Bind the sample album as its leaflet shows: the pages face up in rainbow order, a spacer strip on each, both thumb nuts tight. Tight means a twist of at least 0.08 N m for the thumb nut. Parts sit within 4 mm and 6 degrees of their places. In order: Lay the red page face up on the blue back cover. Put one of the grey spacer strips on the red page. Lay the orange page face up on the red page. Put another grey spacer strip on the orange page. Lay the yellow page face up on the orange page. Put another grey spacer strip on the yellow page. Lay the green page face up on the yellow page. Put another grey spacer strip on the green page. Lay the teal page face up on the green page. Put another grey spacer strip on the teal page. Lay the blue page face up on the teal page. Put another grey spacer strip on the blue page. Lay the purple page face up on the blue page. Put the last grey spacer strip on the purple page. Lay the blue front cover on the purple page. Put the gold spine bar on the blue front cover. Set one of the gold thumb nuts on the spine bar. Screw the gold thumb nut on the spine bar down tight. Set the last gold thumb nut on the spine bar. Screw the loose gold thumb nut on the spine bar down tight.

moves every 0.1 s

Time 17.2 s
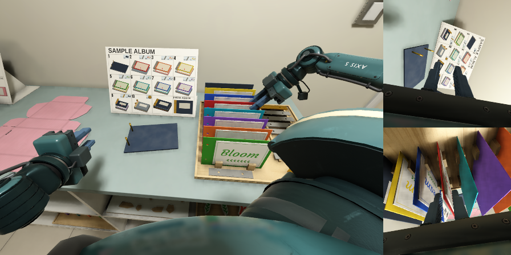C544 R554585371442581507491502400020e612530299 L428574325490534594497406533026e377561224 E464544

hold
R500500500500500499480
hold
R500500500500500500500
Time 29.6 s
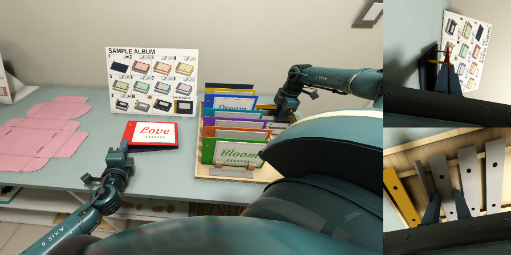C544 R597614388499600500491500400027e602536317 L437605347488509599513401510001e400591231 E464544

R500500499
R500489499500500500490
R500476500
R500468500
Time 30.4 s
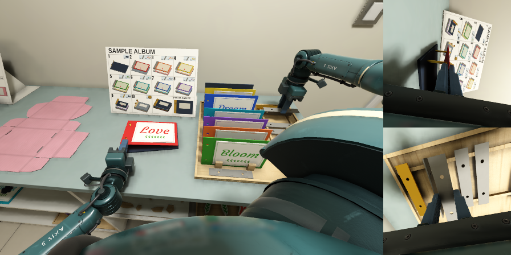C544 R597602388499600500491500400027e604533315 L437605347488509599513401510001e400591231 E464544

hold
hold
hold
R495486500500497500500 L500500500501500500514
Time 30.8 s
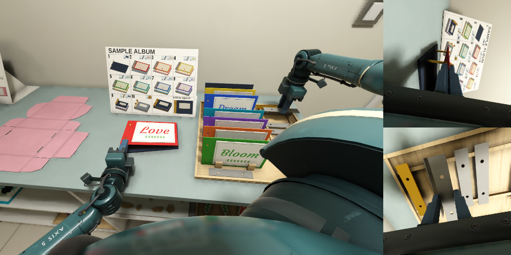C544 R597602388499600500491500400027e604533315 L437605347488509599513401510001e400591231 E464544

R490471500500495500500 L500500500501500500523
R486458500500493499500
R483453500500491500500 L500500500500500499527
R474453500499488500500
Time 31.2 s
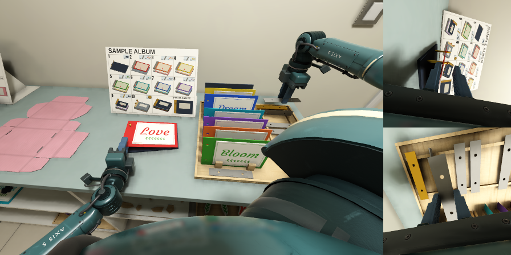C544 R592586388500600500501500400027e604533314 L437605347488508599513401510028e400591231 E464544

R465460498499485500500 L500500500500500500521
R455473495499483500500 L500500500
R449485493500482500500 L500500500500500500515
R445493491500481500500
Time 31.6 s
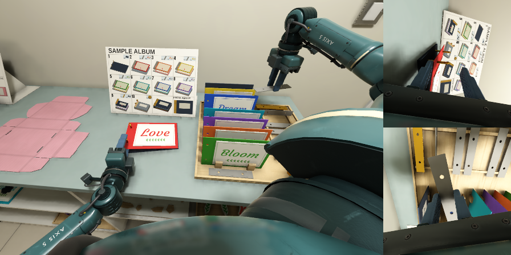C544 R574573387500600500525500403027e601534319 L437605347488508599513401510058e400591231 E464544

R443497489499481500500
R442499488499482501500e485503516 Le500500500
R443501489500482501500 L500500499
R444500490500482501500 L501499491e495498496
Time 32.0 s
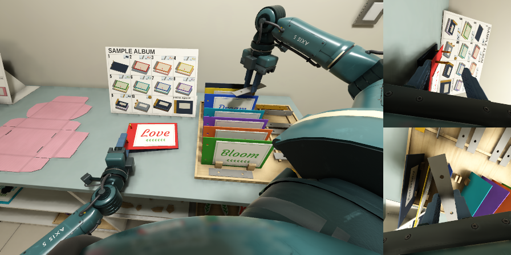C544 R550572382500600500550500413027e595536325 L437605347488508599513401510061e400591231 E464544

R444502489499481500500 L502499483
R444500489500481500500 L502498476
R445500489500482500500 L501496472499500500487
R446499489500482500500 L494489472495499497500
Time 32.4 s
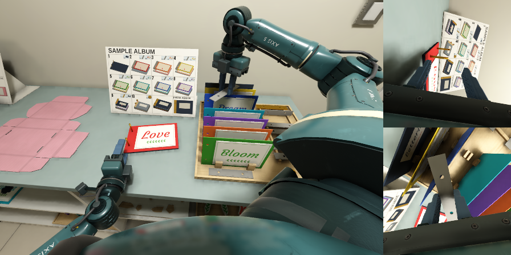C544 R527573378501600499571499430027e583538335 L438604337488509599513401510057e397591225 E464544

R445499490500482501500 L488482475490499493476
R444499490500482501500 L483477479488499491500
R444501489500482500500e458498518 L483477482487499491487
R444503490500482500500e458496515 L486480486489499493500
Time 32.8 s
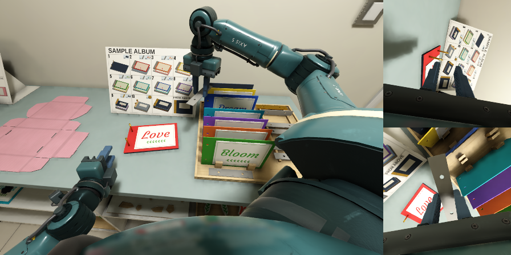C544 R503573374501600499587499451027e567539343 L432596328489526596501403526026e387582219 E464544

R444504490500482500500e459492512 L490485490492500495500
R446509490500483501500e458494510 L495492495495500497500
R447514489500484501500
R449520491500485501500
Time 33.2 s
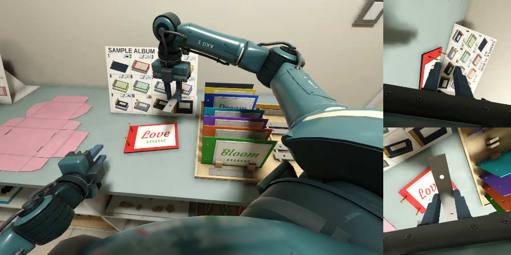C544 R480576370501600499597499474027e549537347 L429591325490534593497406534026e383576219 E464544

R450524493500486500500
R452529493500487500500
R454532493500488501500
R456533494501489501500
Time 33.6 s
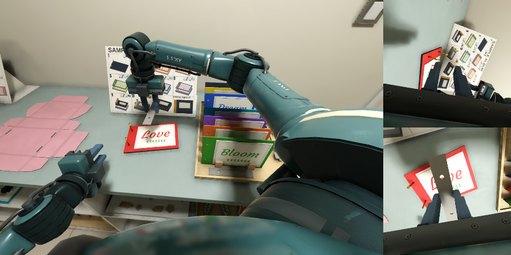C544 R459587367501600499600499494027e531541347 L429591325490534594497406534026e383576219 E464544

R458533494501490500500
R463531494500491500500
R470527495500493501500
R480518497500495501500
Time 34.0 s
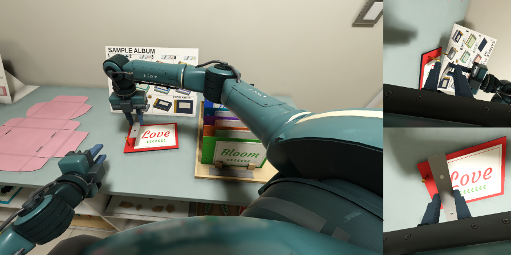C544 R445598365502600499600499506027e515546343 L429591325490534594497406534026e383576219 E464544

R488510499
R494505499500499500500
R496503499
hold
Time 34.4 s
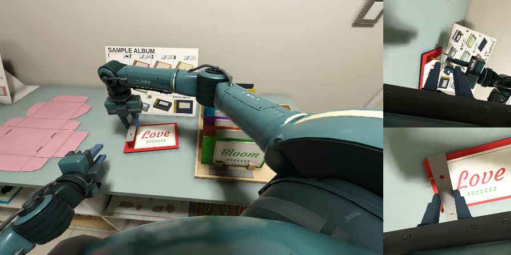C544 R440603364501600499600499510027e511547341 L429591325490534594497406534026e383576219 E464544

hold
hold
R495501498500499500500
R490501496
R487501496
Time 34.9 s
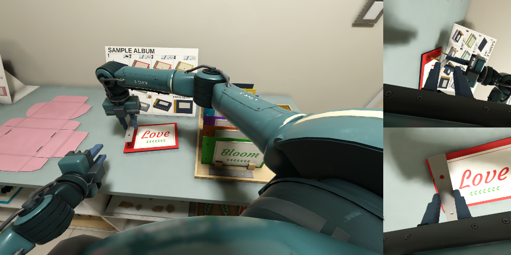C544 R437603363501600499599499510027e509547340 L429591325490534594497406534026e383576219 E464544

R489501498501499501500
R493503498
R498504499
R500503500
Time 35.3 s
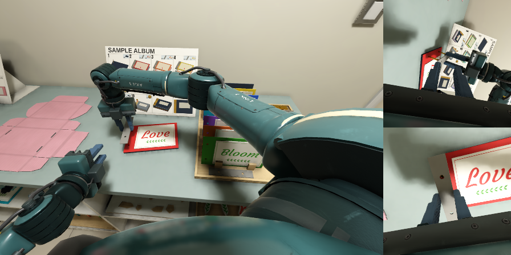C544 R434604362500600500599500511027e506547339 L429591325490534594497406534026e383576219 E464544

R501502500
R500501500
R499501499
R499501499
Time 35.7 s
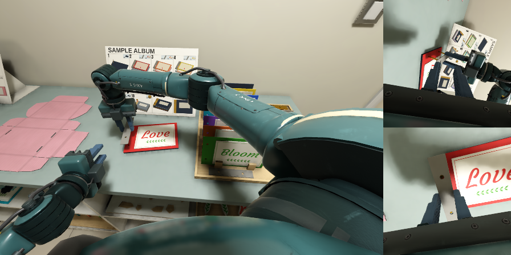C544 R434605362500600499599500511027e506547339 L429591325490534594497406534026e383576219 E464544

R501501499
R501501500
R501502501
R500502501
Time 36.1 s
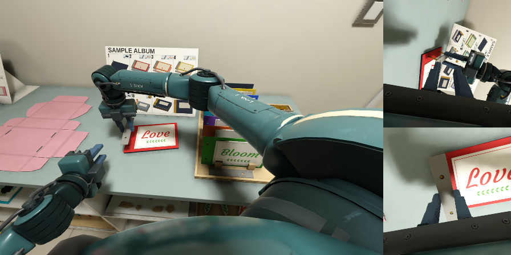C544 R435605362500600499599500511027e506548339 L429591325490534594497406534026e383576219 E464544

R499502500
hold
R500502499
hold
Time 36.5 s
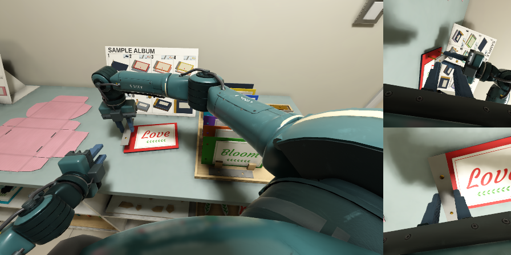C544 R434606362500600499599500511027e506548339 L429591325490534594497406534026e383576219 E464544

hold
hold
R501508500
R501517501
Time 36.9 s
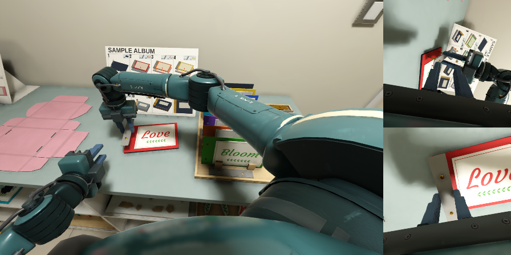C544 R435607362500600500599500511027e506549339 L429591325490534594497406534026e383576219 E464544

R501522501
R499519500500500500514
R499511500500500500509
hold
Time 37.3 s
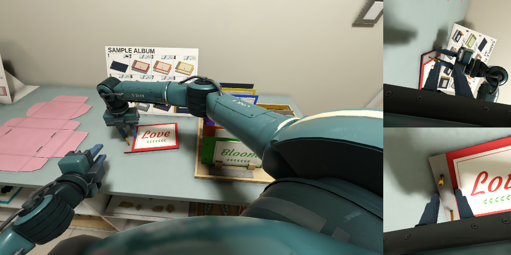C544 R435615362500600499599500511036e505552337 L429591325490534594497406534026e383576219 E464544

hold
R500498500
R500486500
R501472500500501500500
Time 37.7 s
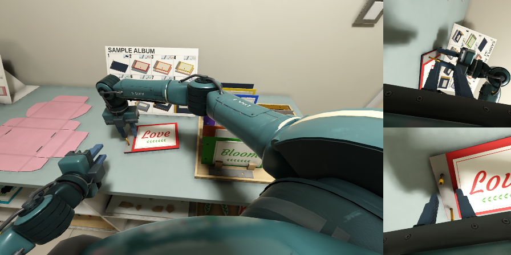C544 R435611362500600499599500511036e505551338 L429591325490534594497406534026e383576219 E464544

R509462498499504501500
R519460494497508502500
R531464492496513504500
R539470491495516505500
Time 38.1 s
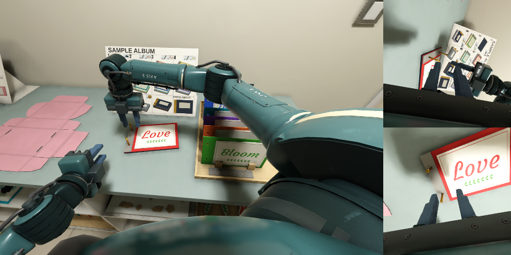C544 R444595360496600496600504497036e517545343 L429591325490534594497406534026e383576219 E464544

R543473491495518505500
R543473490494518505500
R543473490494518505500
R542473490494518505500
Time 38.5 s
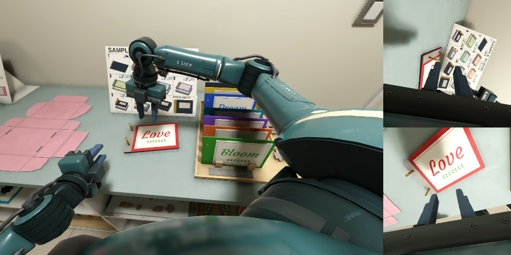C544 R462584356486599491595511471036e540544347 L429591325490534594497406534026e383576219 E464544

R542473490494518505500
R542474490494518504500
R543478490494518504500
R542481489494518505503
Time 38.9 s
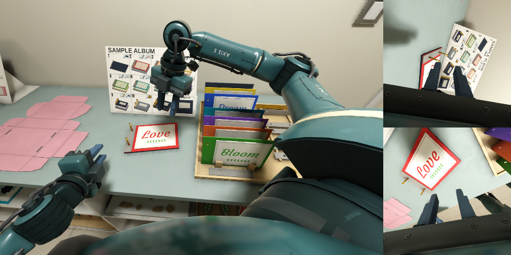C544 R480574351476597489583515447036e561541345 L429591325490534594497406534026e383576219 E464544

R542485489494518505500
R542487490494518505494
R542492492494517505500
R541496493494517505500
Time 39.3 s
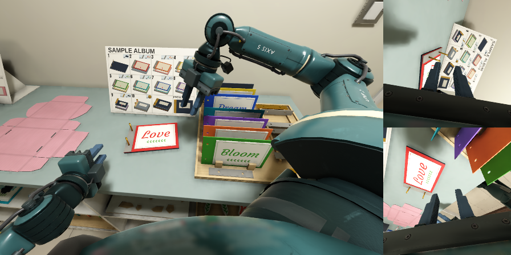C544 R497569347466593489566516426033e582539335 L429591325490534594497406534026e383576219 E464544

R541499492495518505500
R542500491495518505497
R543500491495518505507
R542500492494517505500
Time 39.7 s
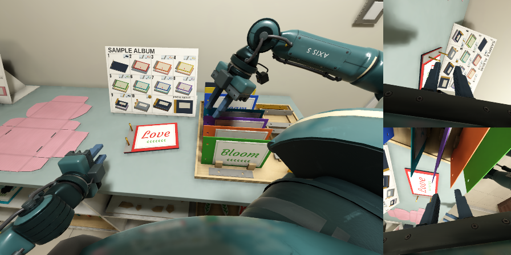C544 R515569343456590493543514411030e603533317 L429591325490534594497406534026e383576219 E464544

R542500491494517505500
R541499491495517505497
R542500491495518505507
R542500491495518505506
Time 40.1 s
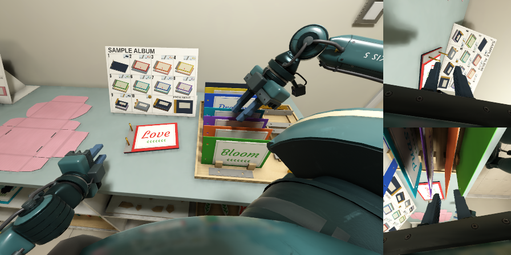C544 R533569339448586499517509402027e614526292 L429591325490534594497406534026e383576219 E464544

R543501492495517505500
R542501493495517505500e506498448
R535501495496514504500e502501461
R526501496497510503500e500501472
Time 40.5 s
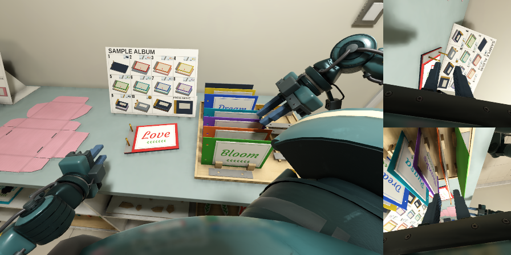C544 R548570336443582506495504400025e617525270 L429591325490534594497406534026e383576219 E464544

R514501498498506501500
hold
R500500500499500499503
hold
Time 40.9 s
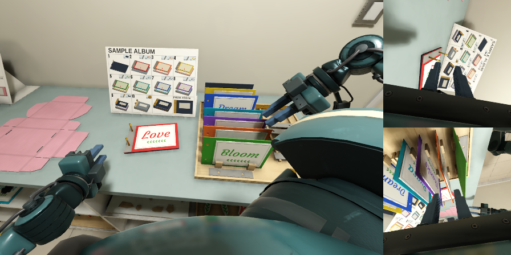C544 R551570336443582506491502400028e617524266 L429591325490534594497406534026e383576219 E464544

R500500500500500500496
hold
hold
hold
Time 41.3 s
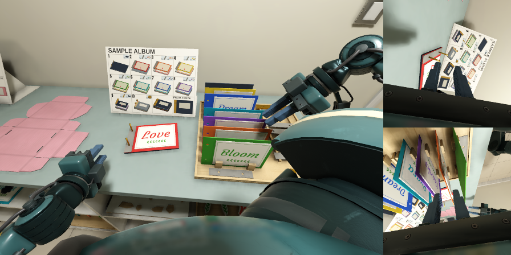C544 R551570336443582507491502400024e617524266 L429591325490534594497406534026e383576219 E464544

R500513500
R499525500500500500497
R499531500500500500507
R499529500
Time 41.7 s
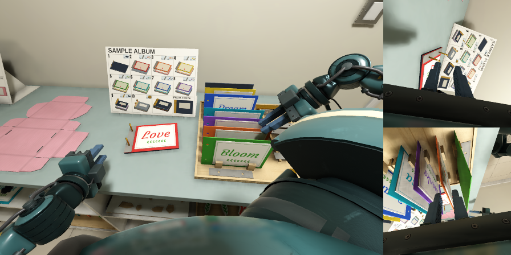C544 R550580336443582507491502400021e617525267 L429591325490534594497406534026e383576219 E464544

R499522500
R500514500
R501507500
R501503500
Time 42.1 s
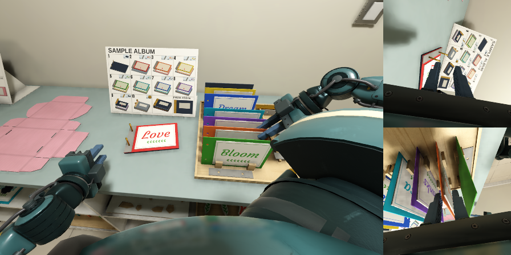C544 R550585336443582507491502400021e617525268 L429591325490534594497406534026e383576219 E464544

hold
hold
R500500500500500500479
hold
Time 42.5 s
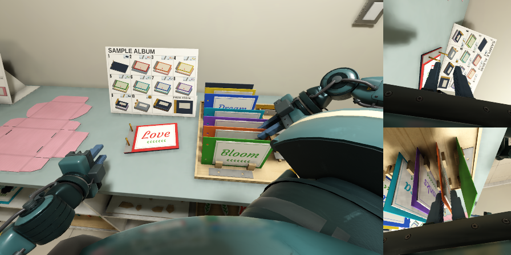C544 R550585336443582507491502400010e617525268 L429591325490534594497406534026e383576219 E464544

hold
hold
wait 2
R500498500
R500487500
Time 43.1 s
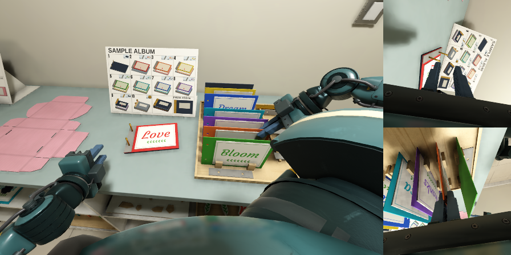C544 R550585336443582506492502400003e617525268 L429591325490534594497406534026e383576219 E464544

R500472500e500501495
R500458500e500500494
R499450500e500499497
R499446500
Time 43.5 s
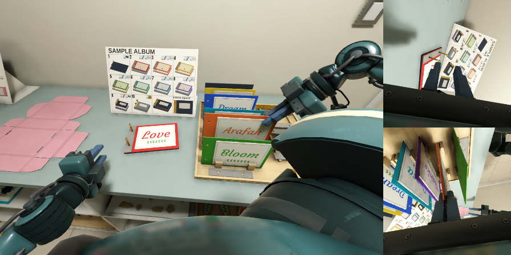C544 R550570336443582507491502400003e617525266 L429591325490534594497406534026e383576219 E464544

R499444500
R499445501
R497448502498500501500
R487463507493499501500
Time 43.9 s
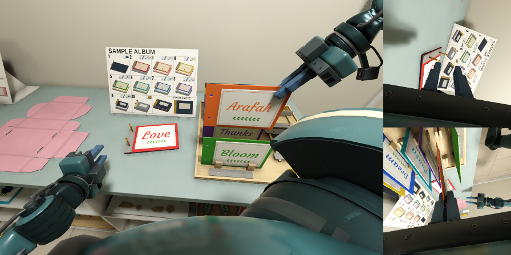C544 R550547336443582506491501400003e617522270 L429592325490534594497406534026e383576219 E464544

R476481513488499501500
R468499517484499502500
R465509518482500502500
R465513518481500502500
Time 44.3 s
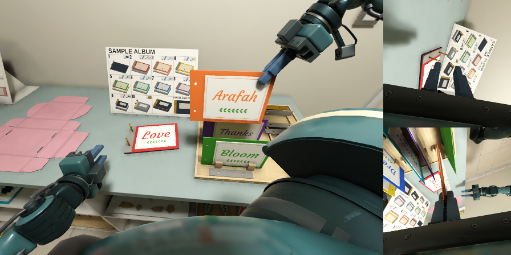C544 R538544342442580488493480402003e613520292 L429592325490534594497406534026e383576219 E464544

R465513518481500501500 L500500500501500500500
R464513518482500501500 L502497503505501500500
R464514519482500502500 L505493506509502500500
R464513519481500502500 L509489509514503500500
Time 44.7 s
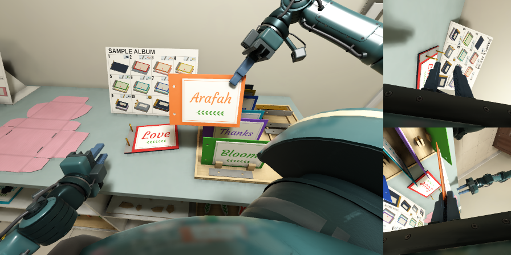C544 R525549348441574469493457410003e603531315 L430591326491529595497404529026e384578218 E464544

R465512520481500502500 L512487510517503500500
R464512519482500501500 L512487510518503500500e514520497
R463512519482500501500 L512486510519504500500e515520498
R462511518482500502500e455522529 L512486509519504501500
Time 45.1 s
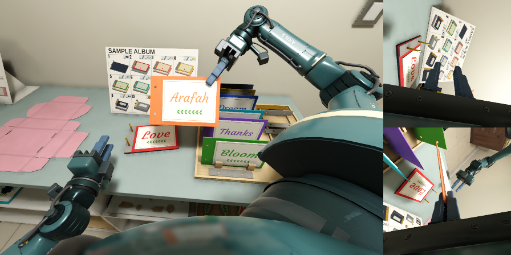C544 R508554358439560448495431428003e586546332 L435584331496502600498400502026e390586217 E464544

R462511518481500502500e455517524 L512487509519504501500
R463511519482500502500 L512486509519504501500
R464511519482500501500 L511487508518504501500
R469509517484500501500 L510488507515503500500
